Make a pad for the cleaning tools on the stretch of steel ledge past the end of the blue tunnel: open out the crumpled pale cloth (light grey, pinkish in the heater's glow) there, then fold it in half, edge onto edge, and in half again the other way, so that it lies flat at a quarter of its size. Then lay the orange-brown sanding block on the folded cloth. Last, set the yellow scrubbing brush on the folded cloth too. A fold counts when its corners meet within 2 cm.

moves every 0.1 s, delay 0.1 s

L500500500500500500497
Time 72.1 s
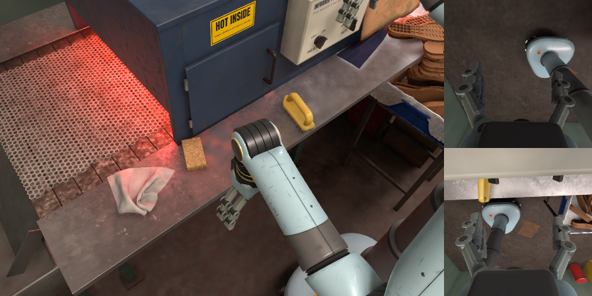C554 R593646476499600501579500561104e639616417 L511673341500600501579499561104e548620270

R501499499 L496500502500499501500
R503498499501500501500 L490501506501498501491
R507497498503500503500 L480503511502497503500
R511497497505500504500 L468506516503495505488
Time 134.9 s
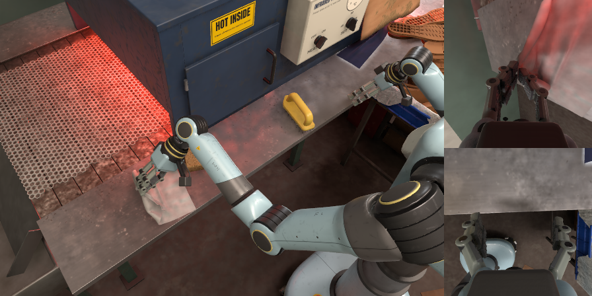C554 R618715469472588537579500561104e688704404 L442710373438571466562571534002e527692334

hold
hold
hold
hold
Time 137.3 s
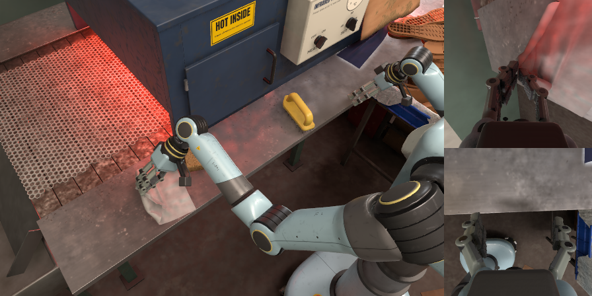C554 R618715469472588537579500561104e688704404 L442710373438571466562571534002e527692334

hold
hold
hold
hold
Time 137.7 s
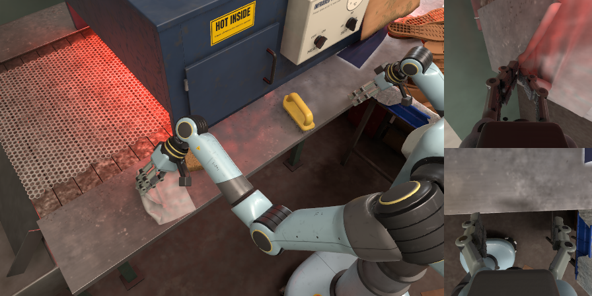C554 R618715469472588537579500561104e688704404 L442710373438571466562571534002e527692334

hold
hold
hold
hold
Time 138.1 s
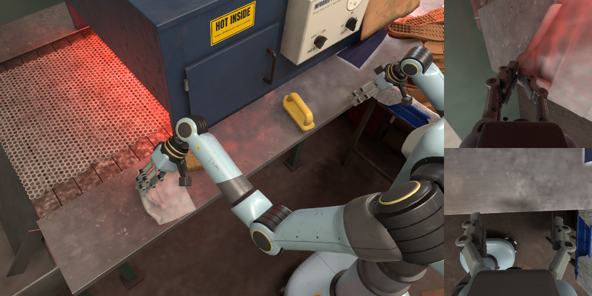C554 R618715469472588537579500561104e688704404 L442710373438571466562571534002e527692334

hold
hold
hold
hold
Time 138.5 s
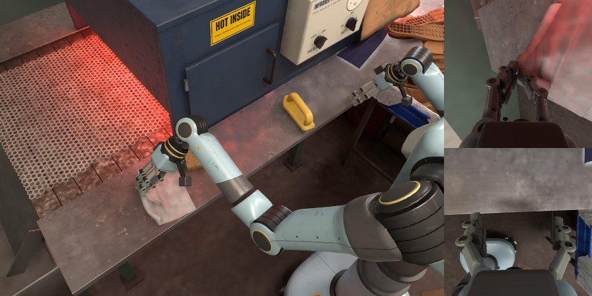C554 R618715469472588537579500561104e688704404 L442710373438571466562571534002e527692334

hold
hold
hold
hold
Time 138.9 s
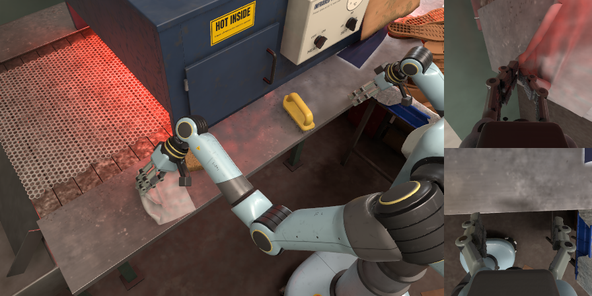C554 R618715469472588537579500561104e688704404 L442710373438571466562571534002e527692334

hold
hold
hold
hold
hold
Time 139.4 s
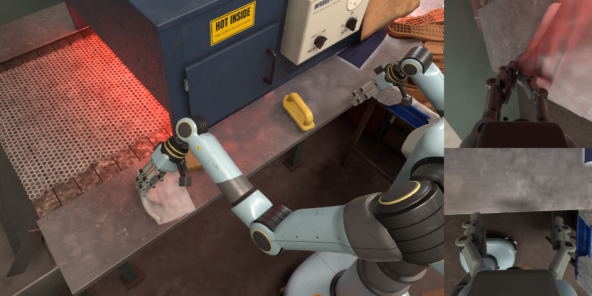C554 R618715469472588537579500561104e688704404 L442710373438571466562571534002e527692334

hold
hold
hold
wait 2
L498498499
